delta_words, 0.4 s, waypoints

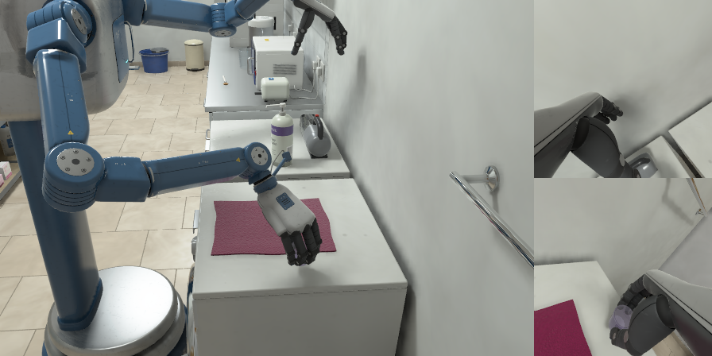R 94 760 1037, 14 98 10, 65 -1 -76, 41, tips 22 35 176, 30 97 178, 5 98 178, -17 92 173, -39 95 155. L 180 371 1671, 0 100 0, -100 0 -8, 136, tips 21 15 175, 30 -149 177, 6 -149 178, -18 -150 173, -40 -147 146. Camera 828, 0 47 89, 100 0 0

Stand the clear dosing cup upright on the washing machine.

R left 1 up 12 away 4 tipaway 0 close 15t501511498i500492499m500496499r500501500l500500500 L right 0 tipaway 0
